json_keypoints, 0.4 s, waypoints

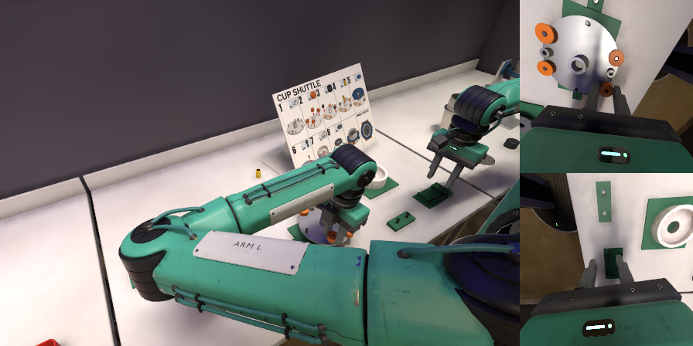R 360 -202 980, 0 0 -100, 98 17 0, 36. L 377 128 920, 0 0 -100, -98 -17 0, 26. Base. Camera 78 487 1471, 68 -36 -64, -47 -88 0
{"right": {"points": [359.9, -202.2, 1100.2, 332.2, -207.2, 980.2, 387.7, -197.4, 980.2]}, "left": {"points": [377.4, 128.0, 1039.6, 354.8, 123.9, 919.6, 399.9, 131.8, 919.6]}, "base": [0.0, 0.0, 0.000]}

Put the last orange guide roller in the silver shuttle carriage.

{"right": {"points": [360.0, -202.2, 1100.2, 332.2, -207.3, 980.2, 387.8, -197.5, 980.2]}, "left": {"points": [377.7, 127.5, 1035.0, 357.9, 123.8, 915.0, 397.5, 130.8, 915.0]}}
